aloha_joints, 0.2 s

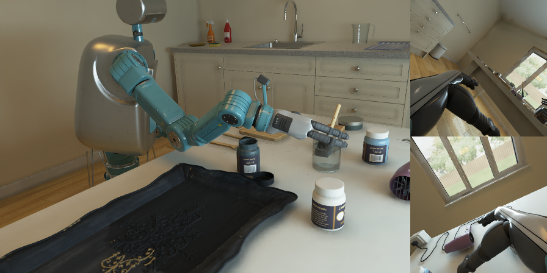R joints 56 30 48 76 29 -66 38, 627 -663 935, 86 32 -40, 34 -94 -2, 96, tips 15 -12 123, 21 101 126, 4 105 126. L joints -21 34 -29 110 11 29 86, 313 91 692, 26 -96 1, -96 -26 -2, 96, tips 15 12 123, 21 -106 124, 4 -106 125. Torso joints 157. Camera 311 -1422 1220, 4 94 -34, 100 -7 -7
[-0.372, 0.590, -0.500, 1.916, 0.186, 0.514, 1.493, 1.00, 0.015, 0.012, 0.123, 0.021, -0.106, 0.124, 0.004, -0.106, 0.125, 0.980, 0.529, 0.835, 1.326, 0.509, -1.147, 0.662, 1.00, 0.015, -0.012, 0.123, 0.021, 0.101, 0.126, 0.004, 0.105, 0.126, 0.157]

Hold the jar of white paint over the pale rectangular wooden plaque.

[-0.371, 0.589, -0.501, 1.914, 0.186, 0.515, 1.494, 1.00, 0.015, 0.012, 0.123, 0.021, -0.106, 0.124, 0.004, -0.106, 0.125, 0.978, 0.552, 0.891, 1.247, 0.417, -1.009, 0.693, 1.00, 0.015, -0.012, 0.124, 0.022, 0.106, 0.124, 0.004, 0.106, 0.126, 0.157]
